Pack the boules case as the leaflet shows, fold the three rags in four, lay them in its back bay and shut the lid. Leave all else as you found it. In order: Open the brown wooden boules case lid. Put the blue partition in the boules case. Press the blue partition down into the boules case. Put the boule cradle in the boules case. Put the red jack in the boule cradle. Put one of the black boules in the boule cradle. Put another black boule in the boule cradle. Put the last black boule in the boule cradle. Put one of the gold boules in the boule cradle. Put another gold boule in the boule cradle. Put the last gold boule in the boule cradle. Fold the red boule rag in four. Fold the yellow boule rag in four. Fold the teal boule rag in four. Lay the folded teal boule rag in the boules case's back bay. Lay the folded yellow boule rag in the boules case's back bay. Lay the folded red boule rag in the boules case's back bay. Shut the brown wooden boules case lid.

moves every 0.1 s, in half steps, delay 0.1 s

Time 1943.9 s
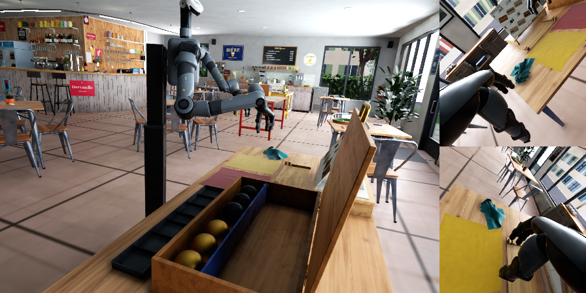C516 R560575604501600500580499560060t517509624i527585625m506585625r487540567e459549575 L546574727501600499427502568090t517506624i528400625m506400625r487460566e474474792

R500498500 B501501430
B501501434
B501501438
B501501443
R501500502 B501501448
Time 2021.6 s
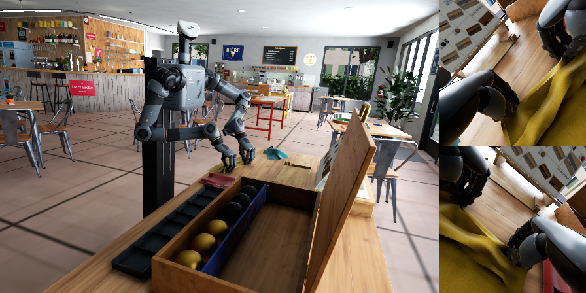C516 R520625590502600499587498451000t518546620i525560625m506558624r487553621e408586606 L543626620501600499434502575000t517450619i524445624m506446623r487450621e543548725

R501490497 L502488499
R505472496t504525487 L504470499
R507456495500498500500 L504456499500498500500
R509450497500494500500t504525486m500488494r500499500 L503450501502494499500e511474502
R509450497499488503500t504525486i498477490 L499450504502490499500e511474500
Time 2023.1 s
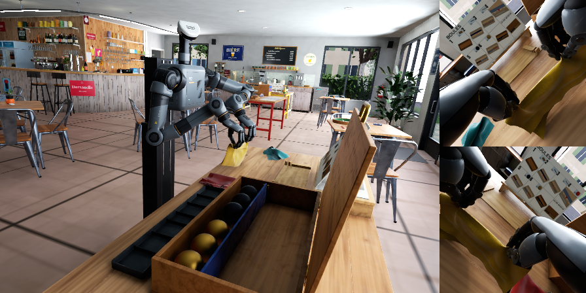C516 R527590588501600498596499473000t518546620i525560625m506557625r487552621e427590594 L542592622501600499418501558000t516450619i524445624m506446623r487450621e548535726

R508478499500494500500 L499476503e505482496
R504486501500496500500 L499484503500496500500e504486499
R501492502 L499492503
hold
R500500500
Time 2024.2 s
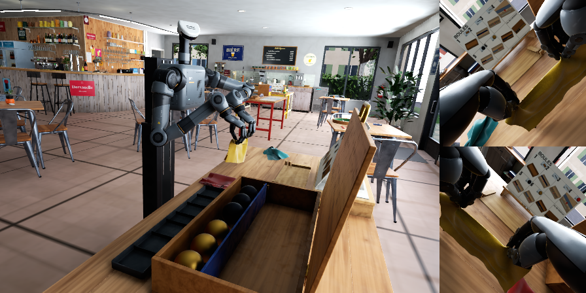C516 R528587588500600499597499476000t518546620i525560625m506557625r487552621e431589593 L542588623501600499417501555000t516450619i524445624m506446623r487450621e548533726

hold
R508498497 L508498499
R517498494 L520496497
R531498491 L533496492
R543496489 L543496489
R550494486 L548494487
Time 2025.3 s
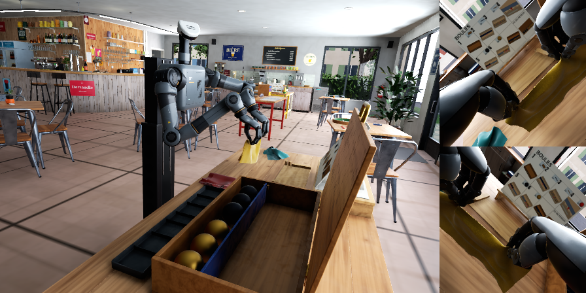C516 R549585582500600499597500476000t518546620i525560625m506557625r487552621e451587588 L562586617501600499417501556000t516450619i524445624m506446623r487450621e550529724

R548496487 L551496488e504492488
R542504487499500496500 L545500488499500498500e503496490
R521522494497500491500 L524518496497500491500e499510496
R501536502495500485500 L501534504495500485500
R482544509491500482500 L482546509492500484500
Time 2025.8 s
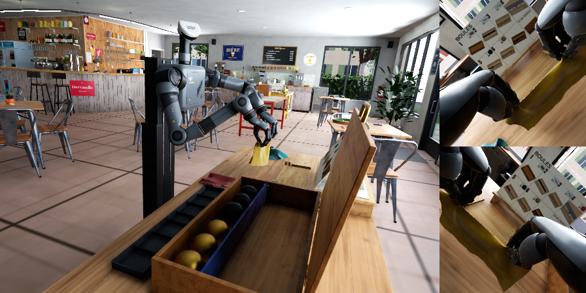C516 R557589580505600497597494476000t518546620i525560625m506557625r487552621e453586588 L571589615506600498417506556000t516450619i524445624m506446623r487450621e550531723

R472544512491500482500 L472550512492500484500
R466544512494500483500 L467546514494500483500
R462544514495500485500 L465542515494500483500
R462544512495500485500 L465542515493500486500
R462544514495500485500 L466544517493500486500e485532512
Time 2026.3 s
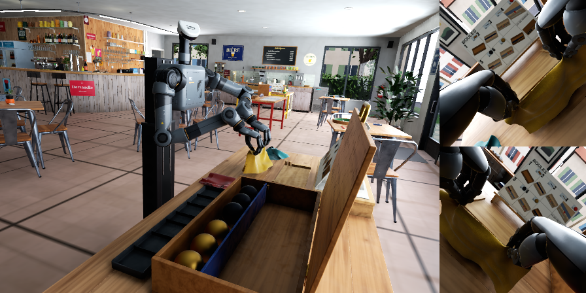C516 R549600583520597490595478477000t518546620i525560625m506557625r487552621e432590593 L564601619521597491419522555000t516450619i524445624m506446623r487450621e546541727

R465544515493500486500 L466544517495500485500
R467544514493500486500 L464544517495500485500
R465542515494500483500 L461544516495500485500
R462540518494500483500 L461542516494500483500
R460540519494500483500 L459540517492500484500
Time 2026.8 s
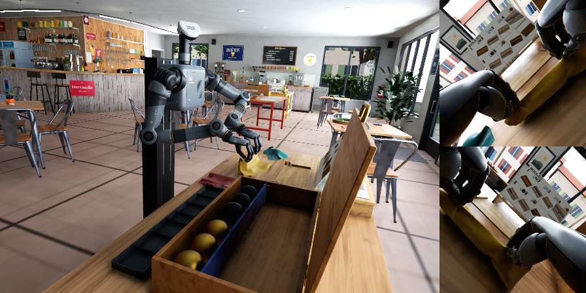C516 R540611587534593484590463479000t518546620i525560625m506557625r487552621e413588603 L554612623535593486424537553000t516450619i524445624m506446623r487450621e541551729

R460540519494500483500e438480541 L462538518492500484500e480532503
R461538516494500483500t504525486e445478537 L461538514492500484500e482530496
R462538514493500486500e454478544 L461538510495500485500
R470532511495500487500e470482551 L465532508495500487500
R476526511496500489500e482484562 L474524510496500489500
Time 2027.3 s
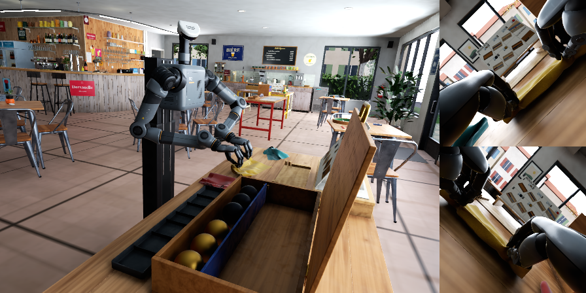C516 R530621591547586479584449482000t518546620i525560625m506557625r487552621e400583615 L544621626547586480430551550000t516450619i524445624m506446624r487450621e535560728

R482518509497500492500e493486562 L482518509497500492500
R488512507498500494500e498488552 L488512507499500496500
R492506503e500494530 L492506503
Re502498510
L500500500500500500500
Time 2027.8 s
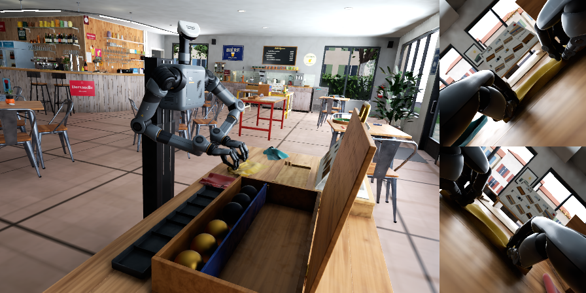C516 R527623593551583478582445483000t518546620i525560625m506557625r487552621e399580626 L541624627551583479432554549000t516450619i524445624m506446624r487450621e533562728

hold
hold
hold
R504494499501500504500 L502492499501500504500
R507488495503500508500 L506484498502500506500
R511480494504500511500 L511474494504500511500
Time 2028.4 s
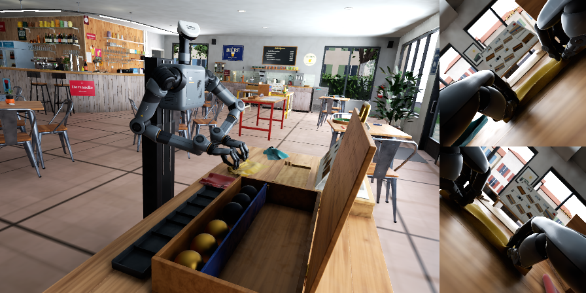C516 R528622593549585478583448482000t518546620i525560625m506557625r487552621e398581619 L542622628549585479431552550000t516450619i524445624m506446624r487450621e534561728

R513472495505500513500 L514468493505500515500
R514468497506500517500 L517462494508500516500
R512466498509500518500 L519458495509500518500
R511464496509500518500 L518456496507500519500e522464507
R511464494507500519500 L513456495507500519500e520464503
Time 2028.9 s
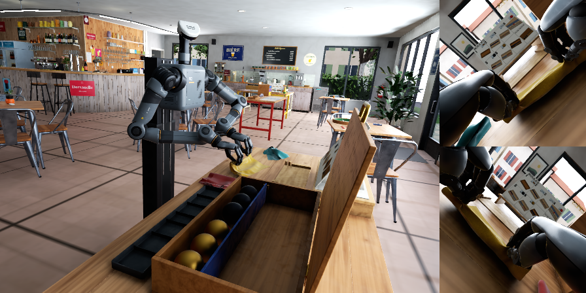C516 R531614591536592484590461479000t518546620i525559625m506557625r487552621e403584598 L546613626535592485424538553000t516450619i524445624m506446623r487450621e538554731

R508462493509498518500 L508452497509500518500e518468502
R505458496510498516500 L502448499510500516500e517470500
R500454500510500516500 L497446503512498515500e516470498
R496450501511500517500 L492442503512498515500e517468494
R494450502511500517500 L494440502512500515500e516466492
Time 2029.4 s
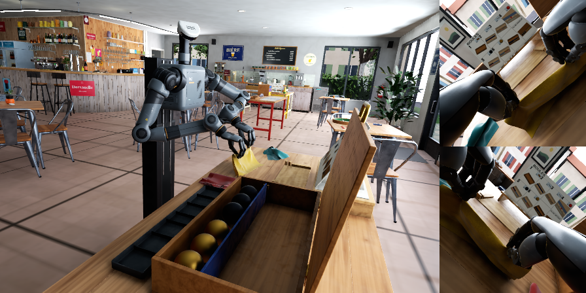C516 R531603591521598493595478477000t518546620i525559625m506557624r487552621e412585588 L545599626520598494419520555000t516450619i524445624m506446623r487450621e543545731

R494452502510500516500 L496442499512500515500e517466489
R494454502510500516500 L493444498510500516500
R492458503510498516500 L491446499509500514500
R494462500509498514500 L492452501509498512500
R494468500508500510500 L494460500508498510500
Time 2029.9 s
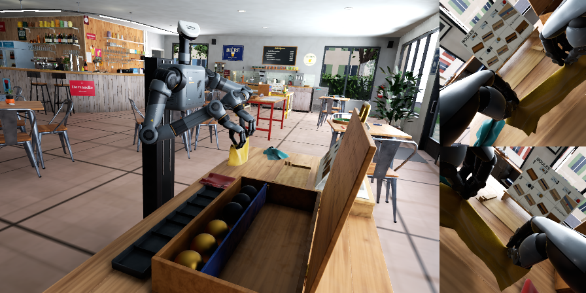C516 R529592592508600502597493477000t518546620i525559625m506557624r487552621e422586584 L543585627508600503417505556000t516450619i524445624m506446623r487450621e547538728

R496476501505500507500 L496472499506500506500
R498484501504500505500 L496482499504500505500
R500492500501500504500
hold
L500500500
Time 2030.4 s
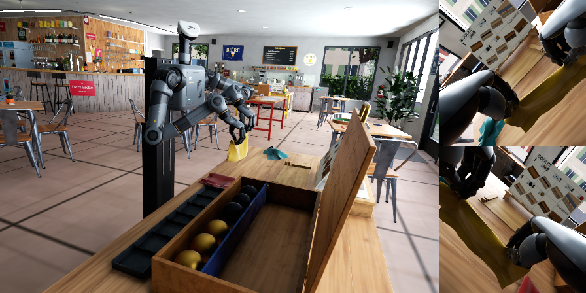C516 R528588592503600505597498477000t518546620i525559625m506557624r487552621e426587583 L542581627504600506417500555000t516450619i524445624m506446623r487450621e547536727

hold
hold
hold
hold
hold
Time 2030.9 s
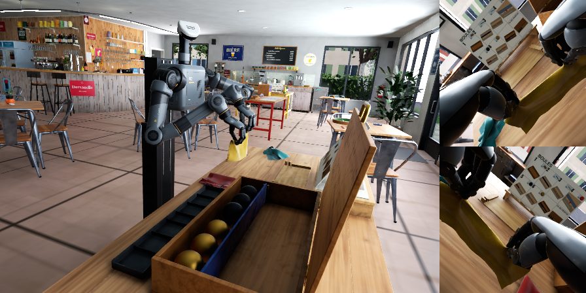C516 R528588592503600505597498477000t518546620i525559625m506557624r487552621e426586583 L542581627504600506417500555000t516450619i524445624m506446623r487450621e548536727

hold
hold
hold
hold
hold
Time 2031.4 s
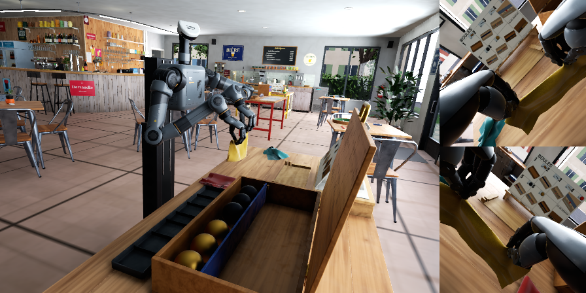C516 R528588592503600505597498477000t518546620i525559625m506557624r487552621e426586583 L542581627504600506417500555000t516450619i524445624m506446623r487450621e547536727

hold
hold
hold
hold
R504504499 L506506498
R508508497500502500500 L511514496
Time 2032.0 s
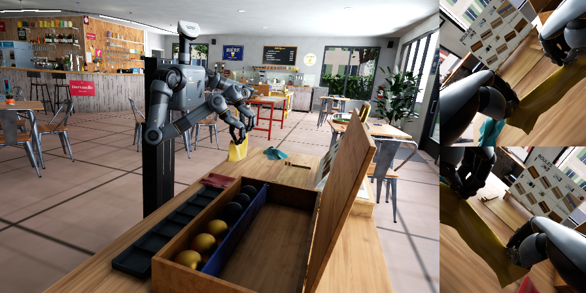C516 R529589592503600505597498477000t518546620i525559625m506557624r487552621e426586583 L543581627504600506417500555000t516450619i524445624m506446623r487450621e547536727

R513518495 L519522493498498501500
R519526493498504501500 L525528493498496501500
R523530492 L528532490498496501500e499506496
R524530491498504501500 L529536487498496501500e500506494
R523530492499504503500 L529538487499496503500
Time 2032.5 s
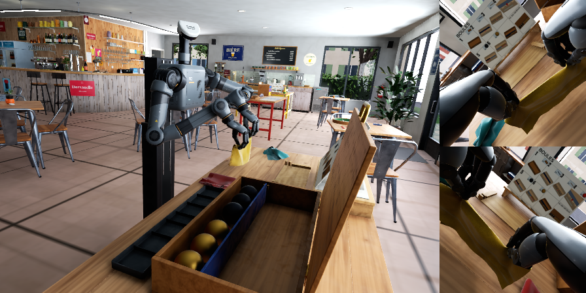C516 R534595590503600504596498474000t518546620i525559625m506557624r487552621e428587584 L549589624503600505415500553000t516450619i524446624m506446623r487450621e547538726

R523530492500504506500 L529536487499496503500
R521528493501504508500 L529534487498496505500
R519526493499504509500 L528534490
R519528493499504509500 L528534490498498505500
R521530493501504508500 L528534488498498505500
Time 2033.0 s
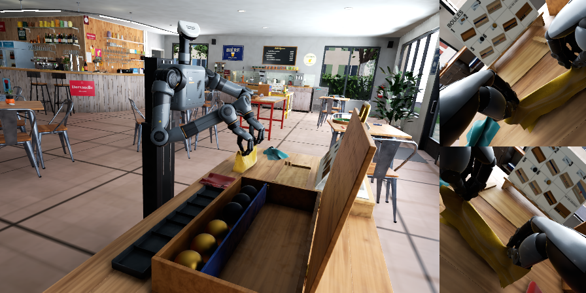C516 R539603588495600503595505470000t518546620i525559625m506557624r487552621e435587583 L557599621498600504414497551000t516450619i524446624m506446623r487450621e546542724

R521530493501504508500 L528534488499496504500
R520530491499504509500 L526536489499496503500
R520530491499504509500 L523536487497496503500
R522530490500504506500 L524538489499496503500e499508485
R522530490502504506500 L525536487501498502500
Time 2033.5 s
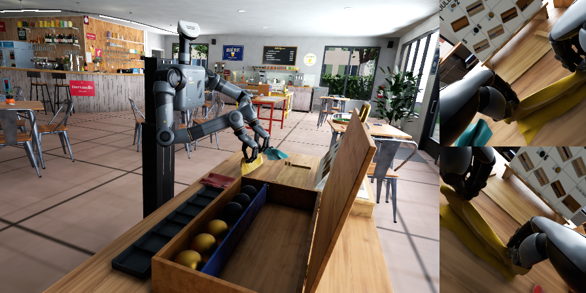C516 R544611586488599504593513467000t518546620i525559625m506557624r487552621e441587583 L563608617494600503412494548000t516450619i524446624m506446623r487450621e546545720

R520528491501504504500 L527532486501498502500
R520528491499504504500 L527534486501496502500
R519528493499504504500 L525534487501496502500
R518528491501506504500 L525534487501496502500
R516526492501506504500 L528532488
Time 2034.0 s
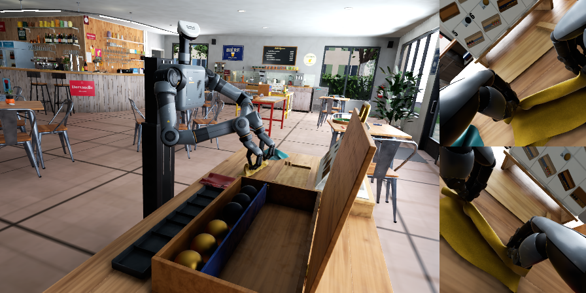C516 R549619583483598506591518463000t518546620i525559625m506557624r487552621e447586584 L571618614492600504411491545000t516450619i524446624m506446623r487450621e545548713

R516522492 L522528490500498500500
R512520493501502502500 L516522492500498500500
R509514495 L513516495
R508508497501502502500 L510512498500498500500
hold
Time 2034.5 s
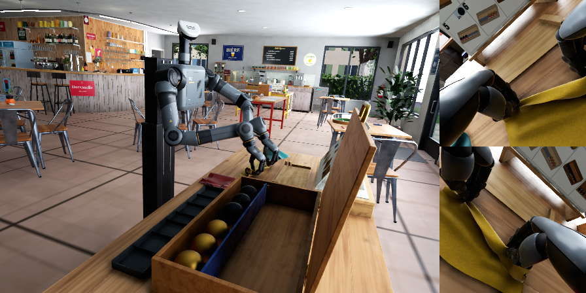C516 R553624582482598507590520461000t518546620i525559625m506557624r487552621e450586584 L575623612491600504411490544000t516450619i524446624m506446623r487450621e544550710

R500502500
hold
R498500501498500501500
hold
hold
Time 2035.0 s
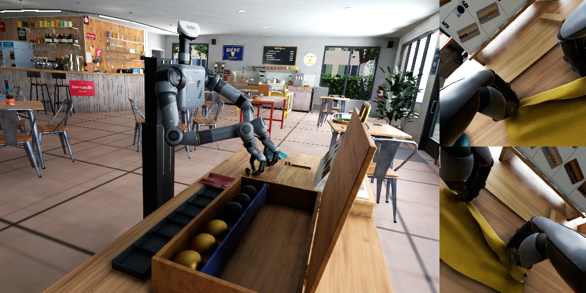C516 R553624582481598507590520461000t518546620i525559625m506557624r487552621e450586584 L575624612491600504410490543000t516450619i524446624m506446623r487450621e544551710

R506496498500498500500 L504498499500502500500
R511492494499496498500 L505494496500506500500
R514488491501492497500 L507492495500508500500
R514484491501490497500 L509490497500508500500
R516482490501490497500 L512488498500508500500
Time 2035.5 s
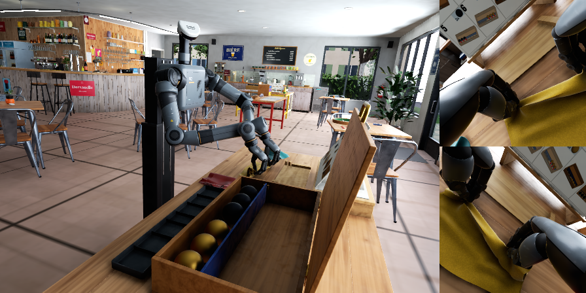C516 R555622580482598506592519466000t518546620i525559625m506557624r487552621e452585582 L577622611491600504413490548000t516450619i524446624m506446623r487450621e544549710

R516484492501490496500 L511488496498510501500
R516490492501490496500 L509490497498510501500
R517494489501490497500 L511492496498510501500
R517502489 L513498495500508500500e506488494
R518510491500496500500 L515506495501506502500
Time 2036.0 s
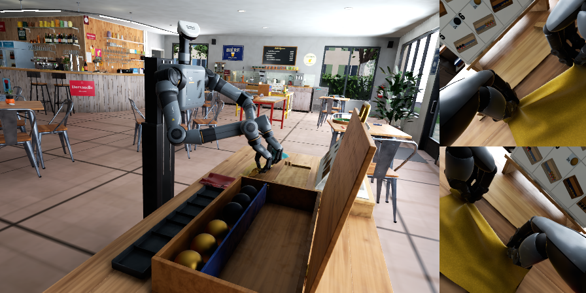C516 R560619578484599506595517474000t518546620i525559625m506557624r487552621e456583580 L580620610491600504417490555000t516450619i524446624m506446623r487450621e546547710

R519514493500496500500 L512512493501504504500
R519514493501496497500 L514514493499504504500
R514512493 L511512496
R509510495500498500500 L508508497501502502500
R503504497
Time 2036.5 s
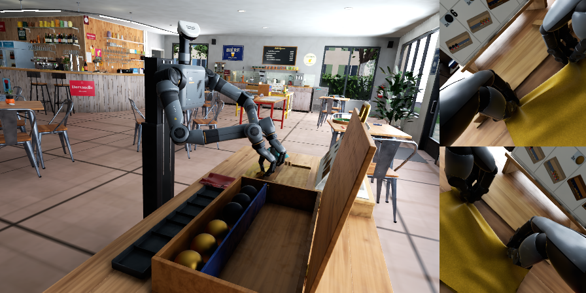C516 R564623576484599506596516477000t518546620i525559625m506557624r487552621e459582579 L583623609488599505419487558000t516450619i524446624m506446623r487450621e546547706

hold
hold
R500500500
hold
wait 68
R500498500496500489500m500489495 L500500500497500491500
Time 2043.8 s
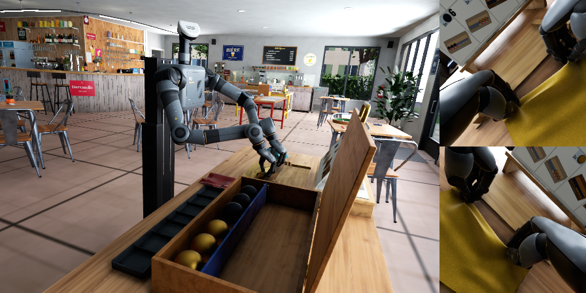C516 R564623576484599505596516477000t518546620i525559625m506557624r487552621e459581579 L583623608488599505420487558000t516450619i524446624m506446623r487450621e546547706

R502498499492500477500t502517492i499483493m500492496r500502500 L502498499493500479500t504486493i499514494m500506497r500498500
R500498500489500474500t500501500i499493498m500498499r499506500 L500498500489500476500t502503501i500503498m500499500r499493500
R500494500489500474500t499489503i500499500m500502500r499507500 L501498502489500476500t501513504i500497500m500496501r499492500
R500498500489500474500t499484503i500503499m500506500r499509500 L503500501489500476500t500520504i501493500m500491501r499492500
R501500497489500474500t499487503i500502500m500503500r500503500 L503502501489500476500t501514504i500497501m500495501r500496500
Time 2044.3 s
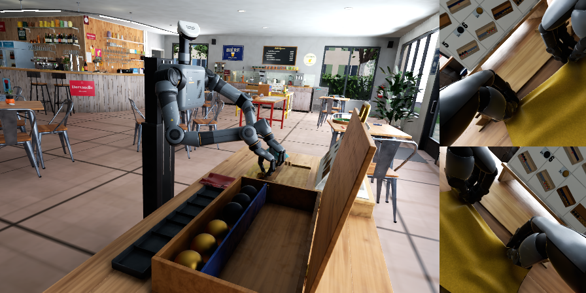C516 R565622575504600497597495476001t517540622i524558625m506558624r486558621e449585581 L584623608506600498419506558000t517457621i524443624m506444624r487443621e543551711

R502500499490500474500t500490501i501507500m500506500r499506500 L502502499489500476500t500511502i501493501m500493501r499493500
R502500499490500474500t500496500 L501500497490500478500e489518510
R506500498491500482500i500503500 L505498496494500483500
R511500494497500491500 L509500497497500491500
R518500491497500492500 L512502493498500494500
